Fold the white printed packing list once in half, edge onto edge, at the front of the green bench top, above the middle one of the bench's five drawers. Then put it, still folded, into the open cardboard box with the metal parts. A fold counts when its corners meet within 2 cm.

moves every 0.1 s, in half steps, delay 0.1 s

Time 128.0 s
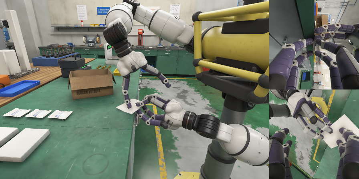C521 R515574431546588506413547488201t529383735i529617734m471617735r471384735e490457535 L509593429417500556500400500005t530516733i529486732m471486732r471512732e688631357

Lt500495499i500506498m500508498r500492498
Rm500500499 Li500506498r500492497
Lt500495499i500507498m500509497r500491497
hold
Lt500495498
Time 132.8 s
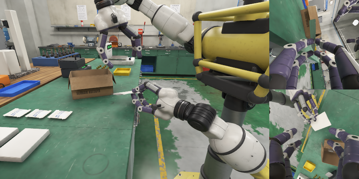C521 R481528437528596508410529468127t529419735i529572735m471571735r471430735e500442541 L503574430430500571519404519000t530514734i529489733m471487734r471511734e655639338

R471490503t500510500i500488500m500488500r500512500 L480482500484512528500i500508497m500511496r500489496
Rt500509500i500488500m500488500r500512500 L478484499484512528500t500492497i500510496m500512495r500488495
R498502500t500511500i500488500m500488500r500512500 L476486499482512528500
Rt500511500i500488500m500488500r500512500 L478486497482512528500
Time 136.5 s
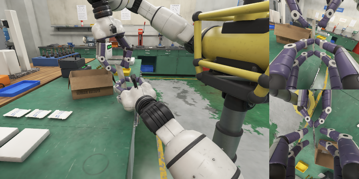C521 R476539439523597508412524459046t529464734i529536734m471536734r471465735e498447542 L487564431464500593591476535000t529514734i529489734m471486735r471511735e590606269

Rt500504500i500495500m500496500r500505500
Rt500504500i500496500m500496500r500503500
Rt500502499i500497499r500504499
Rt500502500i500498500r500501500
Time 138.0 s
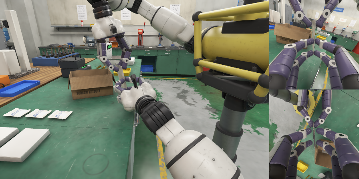C521 R476539439523597508412524459016t529478734i529520733m471521733r471481733e498447542 L487564431464500593591476535000t529514734i529489734m471486735r471511735e590606269

Rt500502501
Rt500503501i500498501m500498501
Rt500501500i500499500m500499500r500501500
Rt500504498i500494498m500494498r500506498
Rt500501500i500499500m500499500r500501500
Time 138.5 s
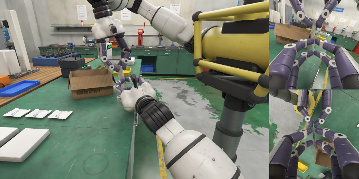C521 R476539439523597508412524459010t529481734i529517734m471518734r471483734e498447542 L487564431464500593591476535000t529514734i529489734m471486735r471511735e590606269

Rt500503499i500495499m500495499r500504499
Rt500502501i500498501m500498501r500502501
Rt500503501
Rt500503501i500498501m500498501r500502501
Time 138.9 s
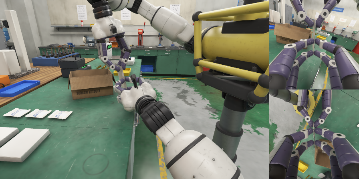C521 R476539439523597508412524459002t529485734i529513734m471514734r471487734e498447542 L487564431464500593591476535000t529514734i529489734m471486735r471511735e590606269

Rt500504501i500496501m500497501r500504501
Rt500505500m500496500
Rt500506500i500495500m500494500r500506500
Rt500508499i500493499m500493499r500507499
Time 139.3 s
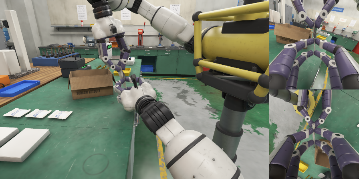C521 R476539439523597508412524459000t529487736i529512736m471514736r471488736e498447542 L487564431464500593591476535000t529514734i529489734m471486735r471511735e590606269

Rt500505498i500495498m500496498r500505498
Rt500509496i500489496m500490496r500511496
Rt500513494i500483493m500484493r500516493
Rt500514494i500481493m500482493r500518493
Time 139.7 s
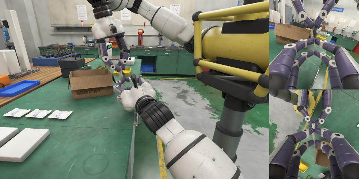C521 R476539439523597508412524459000t529488737i529512736m471514736r471489736e498447542 L487564431464500593591476535000t529514734i529489734m471486735r471511735e590606269

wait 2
Rr500518492
hold
Lt500497499i500503499m500505498r500496498
Lt500501500i500498500m500501499r500501499
Lt500503500i500494501m500497500r500506500
Lt500504500i500493501m500496500r500506500
Lm500495500r500506500
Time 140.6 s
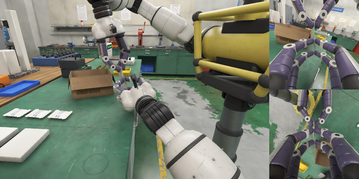C521 R476539439523597508412524459000t529488737i529512736m471514736r471489736e498446542 L487564431464500593591476535004t529515734i529486734m471486734r471514734e590606269

Lt500502500m500497500
L500500498t500509500i500492500m500491500r500509500
L502500496t500503500i500498500m500497500r500503500
L506500487t500513500i500487500m500487500r500513500
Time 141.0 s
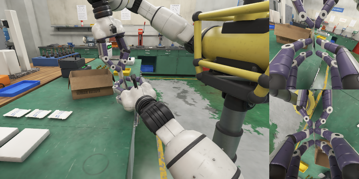C521 R476539439523597508412524459000t529488737i529512736m471514736r471489736e498447542 L487564430464500593591476535017t529522734i529479735m471479734r471521734e590605269

L509500475t500503500i500497500m500497500r500503500
L514500463t500513500i500486500m500486500r500514500
L518500454i500492500m500492500r500508500
L518498450t500513500i500486500m500486500r500514500
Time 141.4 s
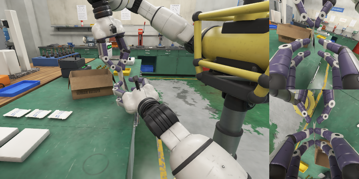C521 R476539439523597508412524459000t529488737i529512736m471514736r471489736e498447543 L490564424464500593590476535037t529532735i529469735m471469734r471531734e593605265

L518498448i500493500m500494500r500506500
L521500446t500510500i500488500m500488500r500512500
L521500444t500506500i500495500m500495500r500505500
L519500446t500511500i500487500m500487500r500513500
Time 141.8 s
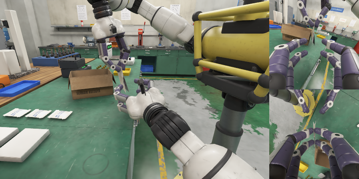C521 R476539439523597508412524459000t529488737i529512736m471514736r471489736e498447543 L494564413464500593590475535062t529545735i529457735m471457734r471543734e601603257

L518500448t500506500i500495500m500495500r500505500
L517500456t500511500i500487500m500487500r500513500
L514500463t500520500i500479500m500479500r500521500
L511500479t500530500i500468500m500468500r500531500
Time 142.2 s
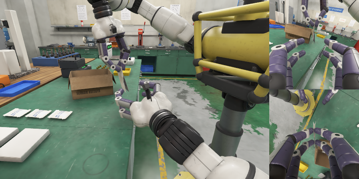C521 R476539439523597508412524459000t529488737i529512736m471514736r471489736e498447543 L498564402464500593590476535084t529556735i529446735m471446735r471554735e610602250

Lt500532500i500463500m500463500r500537500
L500498500t500533500i500462499m500462500r500538500
Lt500534500i500464499m500465500r500535500
Lt500523500m500477499r500523499
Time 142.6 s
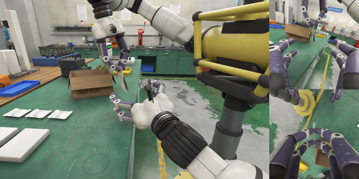C521 R476539439523597508412524459000t529488737i529512736m471514736r471489736e498447542 L499564400464500593591476535171t529598735i529401735m471400736r471600735e613602248

Lm500489499r500511499
Lt500505499
Lt500504499
Lt500501500
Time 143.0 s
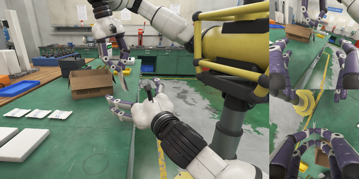C521 R476539439523597508412524459000t529488737i529512736m471514736r471489736e498447542 L499564400464500593591476535202t529617735i529383735m471383735r471616734e612602248

hold
R500490500
R500476500500504500500
R498464500502506500500e504492498
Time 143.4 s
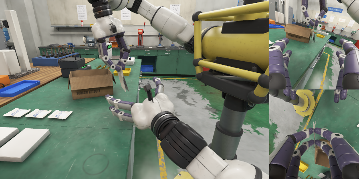C521 R476538439523597508412524459000t529488737i529512736m471514736r471489736e498446542 L499564400464500593591475535202t529617735i529383735m471383735r471616734e612602248

R496462502502506500500
R492462501502506500500
R490462503502508498500
R488462503502508500500
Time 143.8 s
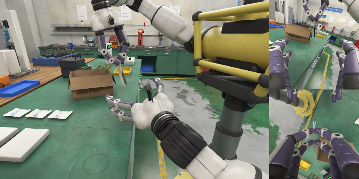C521 R475529439523597508410524464000t529488737i529512736m471514736r471489736e500444542 L499564400464500593591476534202t529617735i529383735m471383735r471616734e612602248

R485466504502508500500
R481466508
R474464513500502502500
R465466520500502502500
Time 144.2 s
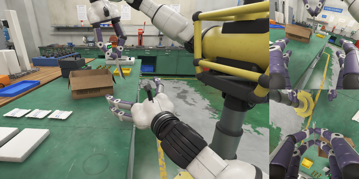C521 R471522441524597507408525469000t529488737i529512736m471514736r471489736e501441542 L499564400464500593591476535202t529617735i529383735m471383735r471616734e612602248

R460468529
R458478531500502502500
R458486533e499510510
R455494537
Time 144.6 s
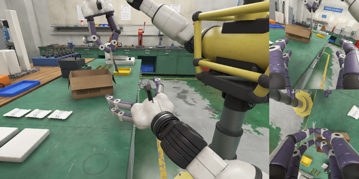C521 R463515447523597506408524470000t529488737i529512736m471514736r471489736e503441544 L499564400464500593591476535202t529617735i529383735m471383735r471616734e612602248

R455500539
R453500543
R454496545
R454498545
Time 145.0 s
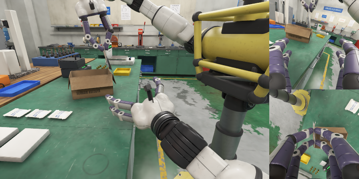C521 R453515455523597506408524470000t529488737i529512736m471514736r471489736e502444546 L499563400464500593591476535202t529617735i529383735m471383735r471616734e612602248

R454500545
R456502545e497512510
R456502545e495514509
R458502543e495510507
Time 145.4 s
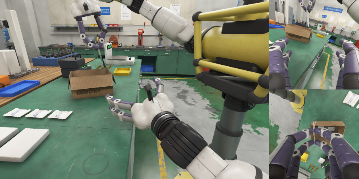C521 R443514465523597505408524470000t529488737i529512736m471514736r471489736e501446549 L499564400464500593591476535202t529617735i529383735m471383735r471616734e612602248

R459502539e496508503
R464512534
R464528532504500500500
R469542524504500498500
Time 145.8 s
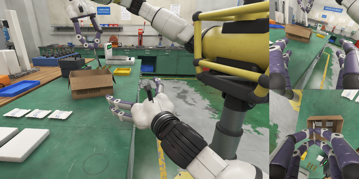C521 R435516473523597505408524470000t529488737i529512736m471514736r471489736e500449550 L499564400464500593591476535202t529617735i529383735m471383735r471616734e612602248

R476548511505500495500
R484552502505500493500
R486554496505500493500
R487556494505500493500
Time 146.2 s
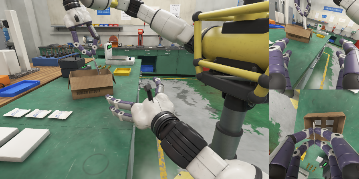C521 R431526476529595508409530471000t529488737i529512736m471514736r471489736e496453547 L499563400464500593591476535202t529617735i529383735m471383735r471616734e612602248

R488554497503500492500e475530477
R491550495503498490500e477530477
R490546497503498492500e477526473
R489542495505500493500e479524471
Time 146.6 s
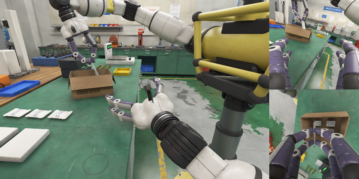C521 R428537475536593510412537471000t529488737i529512736m471514736r471489736e491459542 L499563401464500593591476535202t529617735i529383735m471383735r471616734e612602248

R490540497505500493500
R490538497503500492500
R492538497503498492500
R493534495503498492500
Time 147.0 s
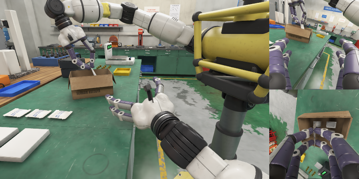C521 R427546475542590513415544472000t529488737i529512736m471514736r471489736e486464535 L499563400464500593591476535202t529617735i529383735m471383735r471616734e612602248

R495530495503500494500
R496518498502500498500
R498506500
hold
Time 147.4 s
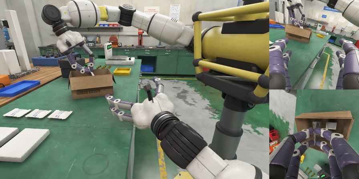C521 R426551474546588514417548472000t529488737i529512736m471514736r471489736e483468530 L499563401464500593591476535202t529617735i529383735m471383735r471616734e612602248

hold
hold
hold
R500504500
R498508502
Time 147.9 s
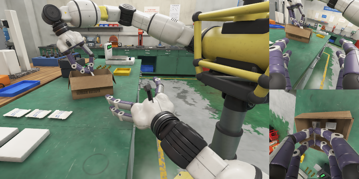C521 R426551474545588514416547472000t529488737i529512736m471514736r471489736e484468531 L499564400464500593591476535202t529617735i529383735m471383735r471616734e612602248

R498510502
R498510502
hold
hold
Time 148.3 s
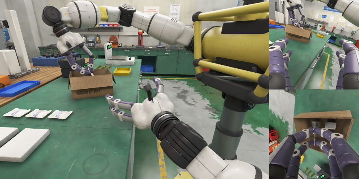C521 R425553474545588514416547472000t529488737i529512736m471514736r471489736e483469531 L499564400464500593591476535202t529617735i529383735m471383735r471616734e612602248

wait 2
Rt500512494i500485493m500484493r500515493
Rt500505497i500493496m500492496r500506496
Rt500498498i500502498m500500498r500497498
Rt500496498i500505498m500503498r500495498
Rt500495499i500505499m500504499r500495499
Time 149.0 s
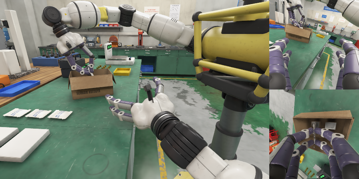C521 R425553474545588514416547472000t530487735i529513735m471513735r471487735e483469531 L499564400464500593591476535202t529617735i529383735m471383735r471616734e612602248

Rt500497500
hold
Rt500499500i500502500m500502500r500498500
Rt500494500i500506500m500506500r500494500
hold
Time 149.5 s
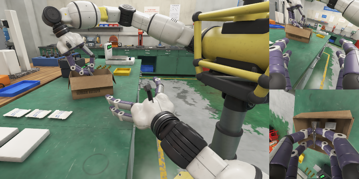C521 R425553474545588514416547472009t530483735i529517734m471517734r471483734e483469531 L499564400464500593591476535202t529617735i529383735m471383735r471616734e612602248

Rt500496500
hold
Rt500494500i500506500m500507500r500493500
Rm500506500r500494500
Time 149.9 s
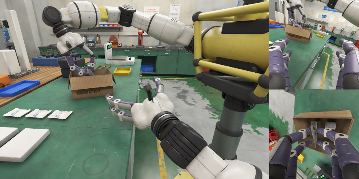C521 R425553474545588514416547472020t530477735i529523734m471523734r471477734e483469531 L499564400464500593591476535202t529617735i529383735m471383735r471616734e612602248

hold
Rt500499500
R498496500t500498500i500502500m500502500r500498500
R494488499500500502500t500499500m500501500r500499500
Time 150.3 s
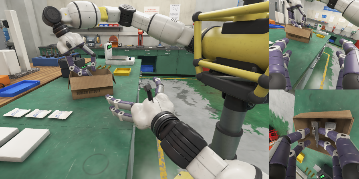C521 R425553474545588514416547472031t530471735i529528734m471528734r471472735e483469531 L499564400464500593591476535202t529617735i529383735m471383735r471616734e612602248

R490480497497500506500t500496500i500504500m500504500r500496500
R491474495497500508500t500499500i500501500m500501500r500499500
R492470497497500508500t500497500i500503500m500504500r500496500
R494468497497500508500t500499500i500501500m500501500r500499500
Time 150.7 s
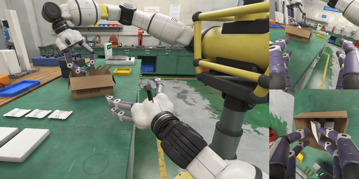C521 R423549474542590513415544471037t530469735i529531734m471531735r471469735e484467531 L499563400464500593591476535202t529617735i529383735m471383735r471616734e612602248

R496468500497500510500t500497500i500503500m500503500r500497500
R496470502497500510500t500499500i500501500m500501500r500499500
R498472502497500508500t500498500i500502500m500502500r500498500
R498476502497500506500e508492517
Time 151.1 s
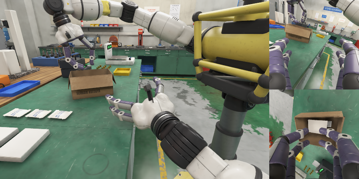C521 R422542473536593511412537470041t530466735i529533734m471533735r471467735e487462534 L499563400464500593591476534202t529617735i529383735m471383735r471616734e612602248

R500484502
R500494500500500502500i500501500
hold
hold
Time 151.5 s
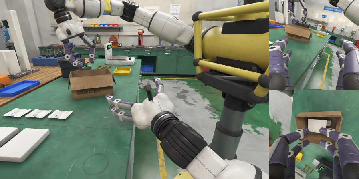C521 R422539474533594511411535470043t530465735i529534735m471534735r471466735e488461536 L499564400464500593591475535202t529617735i529383735m471383735r471616734e612602248

hold
R508484503498500502500t500492500i500508500m500508500r500492500
R516466504497500506500t500494500i500506500m500506500r500494500
R521450507497500508500t500484500i500516500m500516500r500483500 L502500500
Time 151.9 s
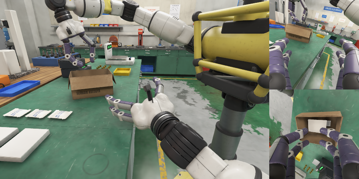C521 R423538474532594510411534470051t530461735i529538735m471538735r471462735e489460537 L498564400464500593591475535202t529617735i529383735m471383735r471616734e612602248

R527448509497500510500t500496500i500505500m500505500r500495500
R533452512497500508500t500487500i500514500m500514500r500486500
R540456515497502506500t500496500i500505500m500505500r500495500
R550458516498500504500t500484500i500516500m500516500r500484500e532488550
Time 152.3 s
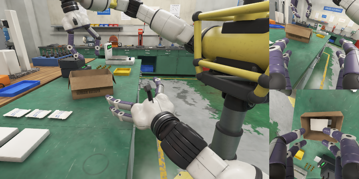C521 R429527476525596509409526469075t530449735i529550735m471550735r471450735e495454545 L499564400464500593591476534202t529617735i529383735m471383735r471616734e613602248

R558462519498500502500t500496500i500504500m500505500r500496500
R566464524498500500500t500486500i500514500m500514500r500486500
R571466527498500500500t500496500i500505500m500505500r500495500
R575472529498500500500t500484500i500516500m500516500r500484500
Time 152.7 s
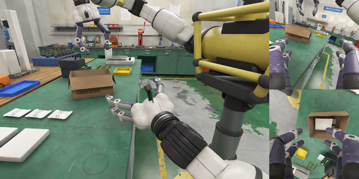C521 R441519480521598508408522469099t530437735i529562735m471562735r471438735e503450557 L499564400464500593591476534202t529617735i529383735m471383735r471616734e612602248

R573480529498502500500t500477500i500524500m500524500r500476500e537506559
R569488527t500468500i500534500m500534500r500466500
R568494524499500494500t500467500i500537499m500537499r500463499e535496541
R566496522t500475501i500526500m500527500r500473500e540484533
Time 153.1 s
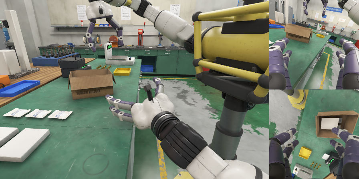C521 R457515486518598506407519469159t530408735i529592736m471592736r471408736e513450571 L499564400464500593591476534202t529617735i529383735m471383735r471616734e612602248

R564494522t500485500i500519499m500518499r500481499
R558496523t500491499
R551500524t500494499
R544500519m500501500
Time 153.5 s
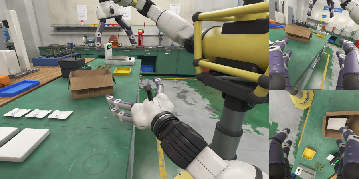C521 R470515490519598506407520469201t530386735i529617734m471616735r471383735e521449579 L499564400464500593591476534202t529617735i529383735m471383735r471616734e612602248

R535500514t500499500
R519498508
R507500505
hold
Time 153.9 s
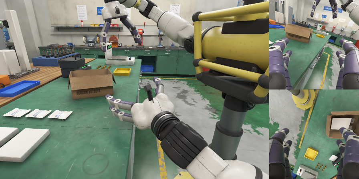C521 R476514493519598506407520469201t530383735i529617734m471617735r471383735e525451584 L499564400464500593591476535202t529617735i529383735m471383735r471616734e612602248

hold
hold
hold
hold
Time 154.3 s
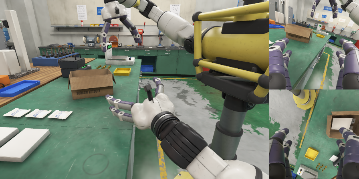C521 R476515493521598506407521469201t530383735i529617734m471617735r471383735e525451584 L499564400464500593591476535202t529617735i529383735m471383735r471616734e612602248

hold
hold
hold
hold
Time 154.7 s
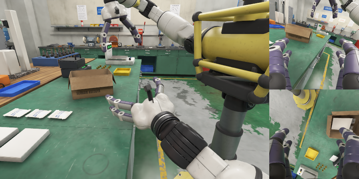C521 R476515493521598506407522469201t530383735i529617734m471617735r471383735e525451584 L499564400464500593591476535202t529617735i529383735m471383735r471616734e612602248

hold
hold
hold
hold
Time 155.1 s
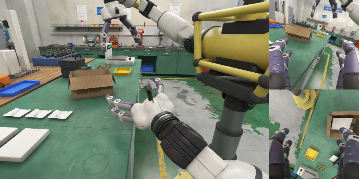C521 R476515493521598506407522469201t530383735i529617734m471617735r471383735e525451584 L499564400464500593591476535202t529617735i529383735m471383735r471616734e612602248

done
